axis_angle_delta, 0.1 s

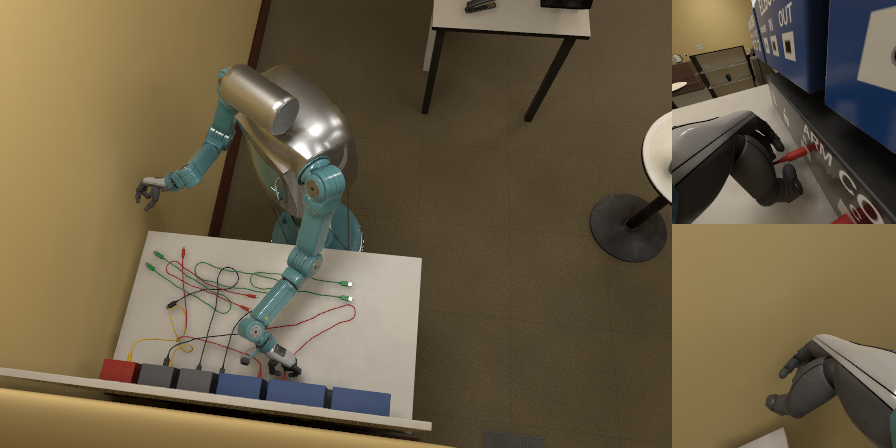R 527 -206 190, 80 14 -58, 18 -98 0, 17, tips 15 24 125, 15 70 125, 7 43 74. L 482 546 28, 36 36 -86, 71 -71 0, 13, tips 17 -27 106, 17 -66 108, 7 -43 74. Base. Camera 395 836 1781, -20 -32 -92, -79 61 -4

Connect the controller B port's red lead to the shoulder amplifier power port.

right position: 0.0 0.0 0.0; gripper: 1.7; thumb: 0.0 0.0 0.0; index: 0.0 0.0 0.0; middle: 0.0 0.0 0.0
left position: -3.6 -3.5 0.8; rotation: 0.32 -0.16 -0.93 0.2; gripper: 1.3; thumb: -0.1 0.0 0.1; index: 0.0 0.0 0.0; middle: 0.0 0.0 0.0
base: 0.0 0.0 0.0
